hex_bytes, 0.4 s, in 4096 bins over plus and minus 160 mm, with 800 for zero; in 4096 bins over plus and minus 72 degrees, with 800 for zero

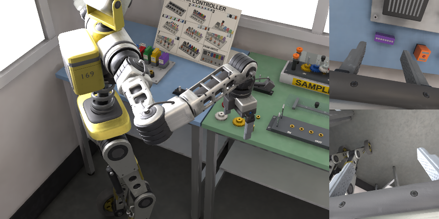R 184 881 918, 0 100 0, 38 0 -92, 110. L -371 1152 1894, 0 100 0, -53 0 -85, 61. Base. Camera 1232, -3 67 75, 100 4 0

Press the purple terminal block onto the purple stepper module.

8008008008008008000007FF80BA73800800800710800800800
